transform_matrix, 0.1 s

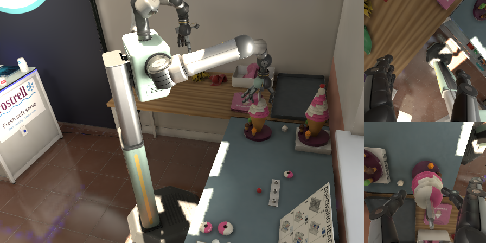R 614 -132 1034, -2 2 -100, -89 46 2, 74, tips 0 -50 145, 23 94 136, 0 42 147, -23 100 131. L 347 322 1243, 0 0 -100, 0 -100 0, 126, tips 0 76 145, 23 -74 147, 0 -74 147, -23 -74 147. Base. Camera -161 -1412 1902, 20 81 -55, 95 -30 -10
right matrix: -0.462 -0.887 -0.016 0.614 -0.887 0.462 0.019 -0.132 -0.010 0.023 -1.000 1.034; gripper: 0.074; thumb: 0.000 -0.050 0.145; index: 0.023 0.094 0.136; middle: 0.000 0.042 0.147; ring: -0.023 0.100 0.131
left matrix: 1.000 -0.001 -0.004 0.347 -0.001 -1.000 -0.003 0.322 -0.004 0.003 -1.000 1.243; gripper: 0.126; thumb: 0.000 0.076 0.145; index: 0.023 -0.074 0.147; middle: 0.000 -0.074 0.147; ring: -0.023 -0.074 0.147
base: 0.000 0.000 0.000

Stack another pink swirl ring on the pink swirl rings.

right matrix: -0.455 -0.891 -0.017 0.612 -0.891 0.454 0.017 -0.170 -0.007 0.023 -1.000 1.003; gripper: 0.083; thumb: 0.000 -0.051 0.144; index: 0.023 0.100 0.131; middle: 0.000 0.050 0.146; ring: -0.023 0.103 0.129
left matrix: 1.000 -0.001 -0.004 0.347 -0.001 -1.000 -0.002 0.321 -0.004 0.002 -1.000 1.244
